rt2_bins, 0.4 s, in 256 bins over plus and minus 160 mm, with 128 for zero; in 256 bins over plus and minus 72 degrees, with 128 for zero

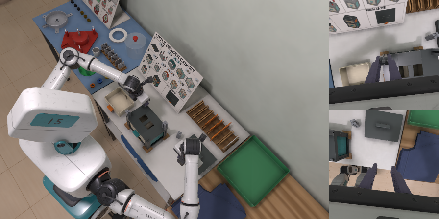R 356 -380 244, 0 0 -100, -18 -98 0, 44. L 513 9 167, 26 -5 -96, -18 -98 0, 21. Base. Camera 30 -464 1402, 37 26 -89, 65 -76 5

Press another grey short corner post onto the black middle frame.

0 142 139 120 128 128 116 167 128 128 129 128 128 128 167 128 128 128
